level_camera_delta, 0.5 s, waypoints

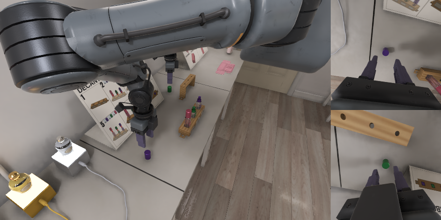R 30 554 951, 1 100 0, -4 0 -100, 42. L -71 527 464, 0 100 0, 46 0 89, 46. Camera 1440, 0 64 77, 100 0 0

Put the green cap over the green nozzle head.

R499556501501500501500 L500500500
